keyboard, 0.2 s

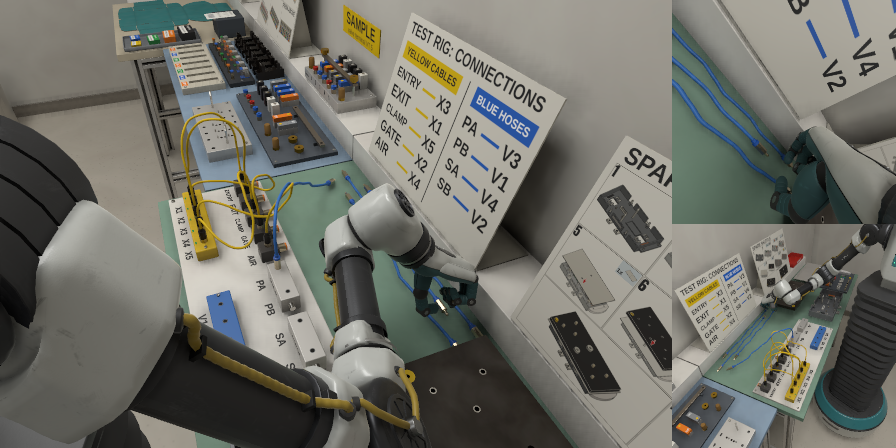R 173 591 488, 9 95 -31, 92 3 38, 9, tips 17 30 107, 18 64 108, 6 44 74, -10 40 66, -22 39 60. Base. Camera 1480, 0 64 77, 100 0 0

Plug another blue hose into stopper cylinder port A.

> d3 r1 s3 e1 l1 x1
